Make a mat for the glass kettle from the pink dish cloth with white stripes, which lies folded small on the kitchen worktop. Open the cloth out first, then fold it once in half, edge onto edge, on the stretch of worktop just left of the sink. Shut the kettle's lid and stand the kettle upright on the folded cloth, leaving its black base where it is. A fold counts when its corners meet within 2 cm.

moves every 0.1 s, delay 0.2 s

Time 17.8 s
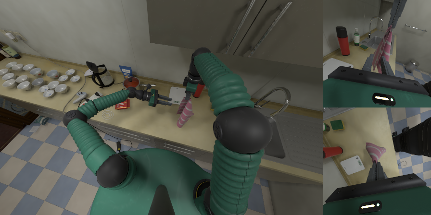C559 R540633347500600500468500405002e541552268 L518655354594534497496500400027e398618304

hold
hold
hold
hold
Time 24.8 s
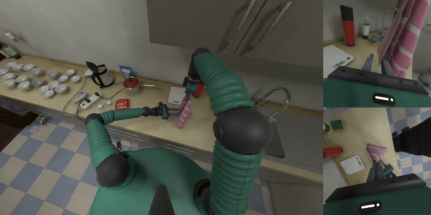C559 R539633346500600500468500405002e541552268 L536690355592534519520500402027e408638310

hold
hold
hold
hold
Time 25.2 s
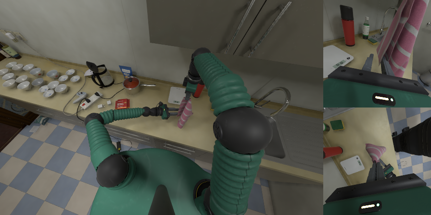C559 R539633346500600500468500405002e541552268 L536690355592534519520500402027e408638310

hold
hold
hold
hold
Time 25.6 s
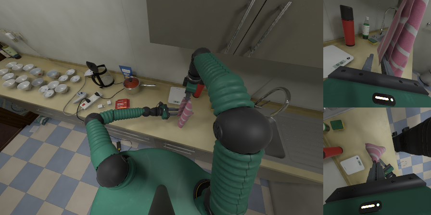C559 R539633346500600500468500405002e541552268 L536690355592534519520500402027e408638310

hold
hold
hold
hold
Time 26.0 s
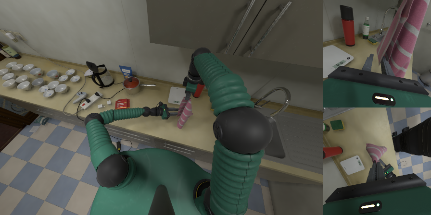C559 R539633346500600500468500405002e541552268 L536690355592534519520500402027e408638310

hold
L500501498
L499504498500500500473
hold
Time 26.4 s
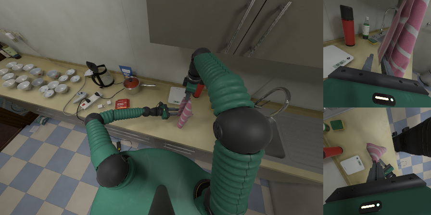C559 R539633346500600500468500405002e541552268 L536690355592534519520500402027e408638310

hold
hold
R502498499500499500500 L500498499
R503498500501493499500 L498495501501502503500
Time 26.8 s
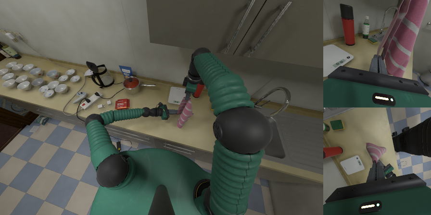C559 R539633346500600500468500405002e541552268 L536691355592534519520500402002e408639309

R505499500501485499500 L495492502501505506500
R506499501501482499500 L494491503501506507500
R507499501502481499500 L494490504501506507500
R507499501502481498500 L494490503501506507500
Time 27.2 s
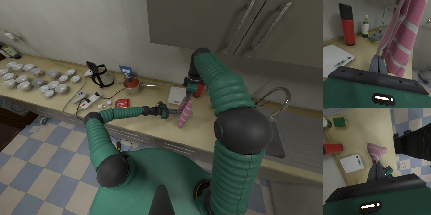C559 R541633347501600501482501402002e542552268 L534689356591539515516502401002e408631312

R506499500502481498500 L494490503501506507500
R505499501502481499500 L493490503502506507500
R506499501501481499500 L493490503502507507500
R507499501501481498500 L494490503501507507500
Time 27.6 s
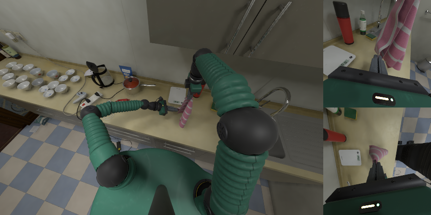C559 R543633348503600504510504401002e543551267 L531686358587548509508504400002e410621315

R506499502502481498500 L494490504501506508500
R506499503502481499500 L494490504501506508500
R507499503501481499500 L494490504501506507500
R507500503502481499500 L494490504501506507500
